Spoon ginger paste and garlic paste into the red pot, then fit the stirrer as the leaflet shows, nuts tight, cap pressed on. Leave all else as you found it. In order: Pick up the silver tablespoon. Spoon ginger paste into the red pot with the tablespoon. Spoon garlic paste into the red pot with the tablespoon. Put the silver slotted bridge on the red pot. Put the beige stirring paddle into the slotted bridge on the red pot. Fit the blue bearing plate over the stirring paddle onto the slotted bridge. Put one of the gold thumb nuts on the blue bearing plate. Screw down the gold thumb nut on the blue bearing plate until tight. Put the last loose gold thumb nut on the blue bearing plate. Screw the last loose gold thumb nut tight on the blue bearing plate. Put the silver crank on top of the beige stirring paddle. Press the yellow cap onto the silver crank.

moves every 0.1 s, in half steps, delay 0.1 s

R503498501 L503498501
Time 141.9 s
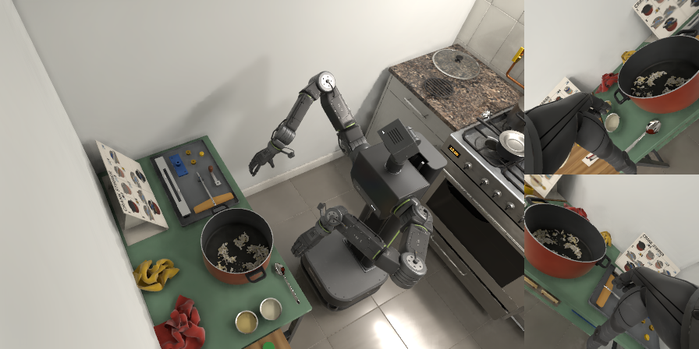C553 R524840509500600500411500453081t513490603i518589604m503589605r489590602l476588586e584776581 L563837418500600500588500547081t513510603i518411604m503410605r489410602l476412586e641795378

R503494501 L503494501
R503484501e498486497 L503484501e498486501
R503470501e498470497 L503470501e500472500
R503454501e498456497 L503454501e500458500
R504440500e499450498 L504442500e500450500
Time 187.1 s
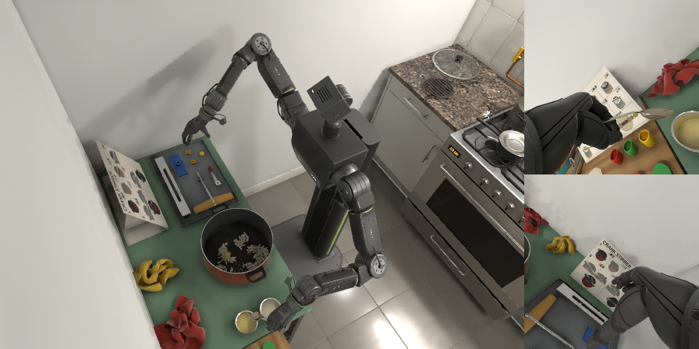C553 R453806519500600500412500452081t513490603i518589604m503589605r489590602l476588586e512742593 L531853346476593472574537557000t513470605i517464599m504462599r493467550l481469544e627838401

hold
hold
L492518507492500491500
L484538512487500482500
L477550513483500475500
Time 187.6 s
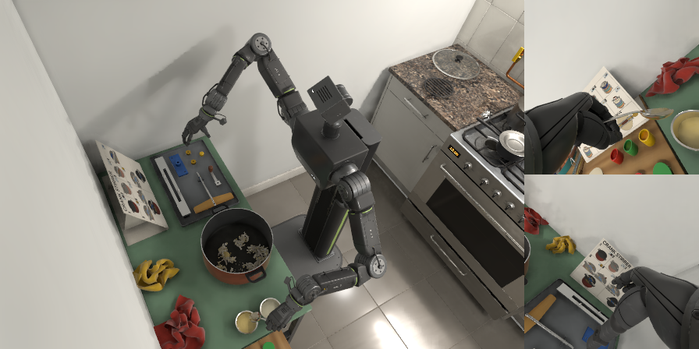C553 R453806519500600500412500452081t513490603i518589604m503589605r489590602l476588586e512742593 L531855347478593470575536556000t513470605i517464599m504462599r493467550l481469544e626838401

L479548512483500475500
L484536509489500481500i500502498r499502499
L491522508493500488500i500503497r498503498
Li500505496r497504498
Li500505497r497503498
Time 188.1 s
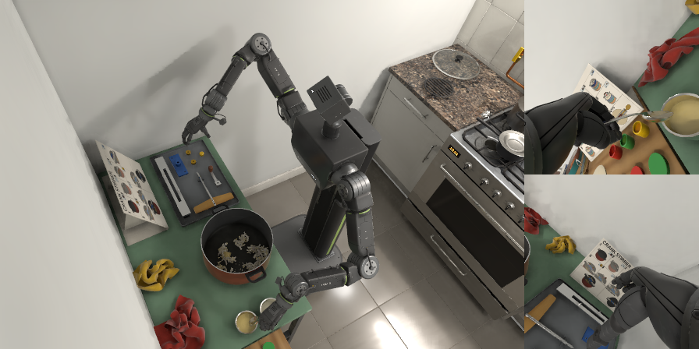C553 R453806519500600500412500452081t513490603i518589604m503589605r489590602l476588586e512742593 L527863348491592462579530553000t513468604i517462599m504462599r491469549l481469544e620842402

Li500504498r498501499
Lr501498500
Lr502497501
hold
hold
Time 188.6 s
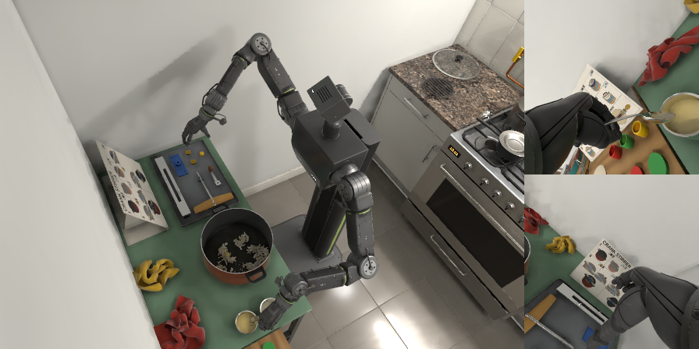C553 R453806519500600500412500452081t513490603i518589604m503589605r489590602l476588586e512742593 L527864348492592461579530553000t513468604i517461599m504461599r491469549l481469544e620842402

Lr501499501
Lr501498501
hold
hold
Li499508495r499500500
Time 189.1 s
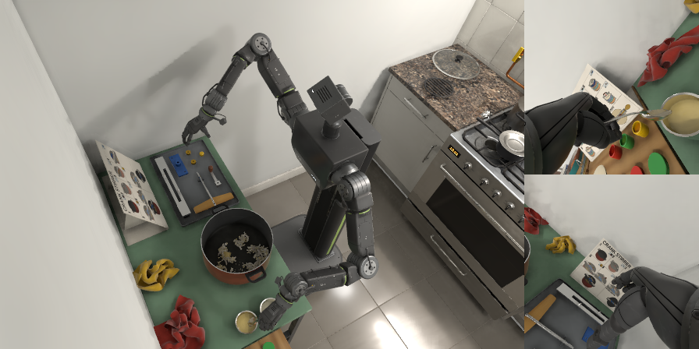C553 R453806519500600500412500452081t513490603i518589604m503589605r489590602l476588586e512742593 L527864348492592461579530553000t513468604i517461599m504461599r493467550l481469544e620842402

hold
hold
hold
hold
hold
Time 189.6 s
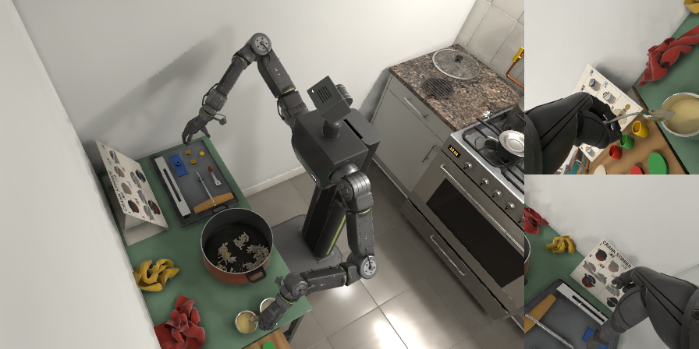C553 R453806519500600500412500452081t513490603i518589604m503589605r489590602l476588586e512742593 L527864348492592461579530553000t513468604i519462599m504461599r492468550l481469544e620842402

hold
L497522502496500493500
L492544502493500488500
L490558503492500486500
L493556504494500490500
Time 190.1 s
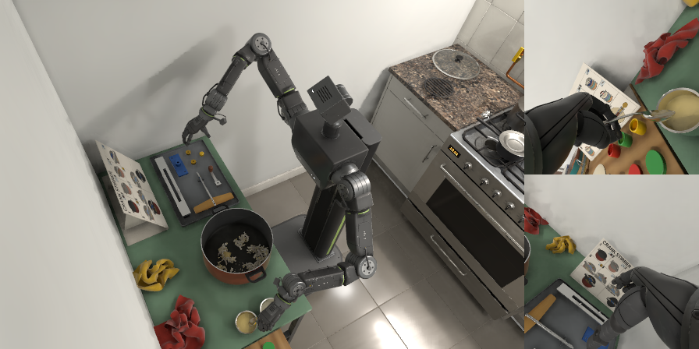C553 R453806519500600500412500452081t513490603i518589604m503589605r489590602l476588586e512742593 L527868348496591459581527553000t513468604i519462599m504461599r492468550l481469544e618843403

L496548505
L499542503502500503500
L504536500509500516500
L510532497516500528500
L513530495520500535500
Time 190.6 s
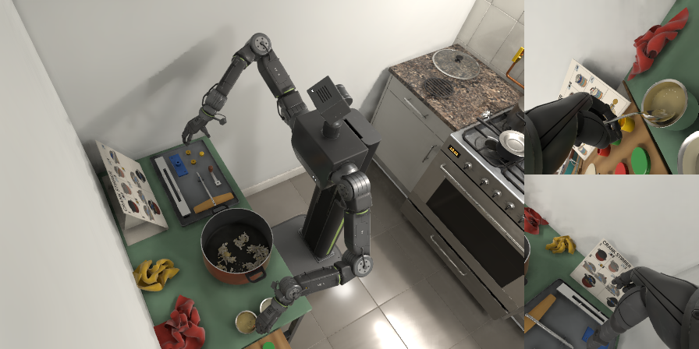C553 R453806519500600500412500452081t513490603i518589604m503589605r489590602l476588586e512742593 L526878349494592460580528553000t513468604i519462599m504461599r492468550l481469544e616846406

L513528495522500538500
L513528495523500540500
L510528497523500540500
L506530499522500538500
L504532500522498538500
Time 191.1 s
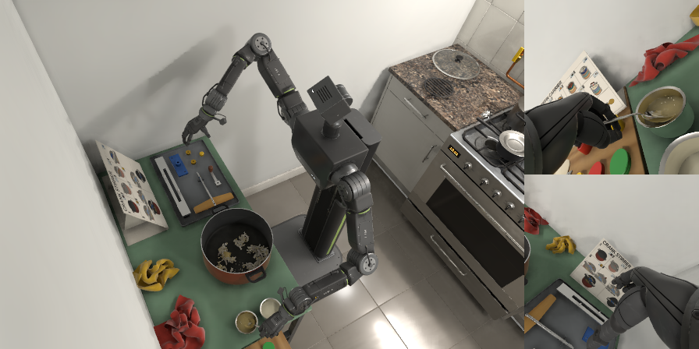C553 R453806519500600500412500452081t513490603i518589604m503589605r489590602l476588586e512742593 L527885348469592476571539558000t513468604i519462599m504461599r492468550l481469544e622847409

L504532500522498538500
L504532500522500538500
L504530500521500536500
L505526497522500538500
L507520496523500540500
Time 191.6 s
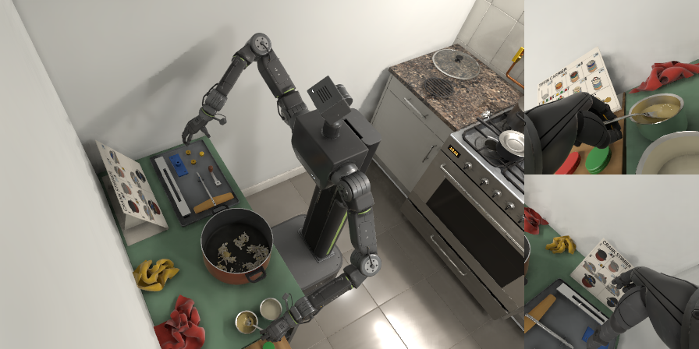C553 R453806519500600500412500452081t513490603i518589604m503589605r489590602l476588586e512742593 L526891349445583491559547566000t513468604i519462599m504461599r492468550l481469544e624844406

L509514495523498540500
L510508497523498540500
L506504499522500538500
L504494500520502535500
L503484501516502528500
